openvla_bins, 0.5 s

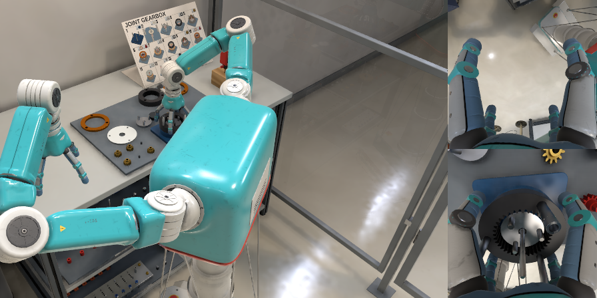R -196 -109 1718, -6 77 64, 99 10 -4, 121, tips 0 -68 123, 66 0 124, 0 67 124, -67 0 124. L -397 53 1057, -6 77 64, 33 -59 74, 126, tips 0 73 123, 73 0 123, 0 -73 123, -73 0 123. Base. Camera 1947, 6 -77 -64

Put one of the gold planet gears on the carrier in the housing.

131 96 101 128 128 128 206 128 139 128 119 128 128 128 118 128 138 128 128 128 128 128 128 128 128 255 128 128 128 128 128 128 128 128 128 128 128 128 128 128 128
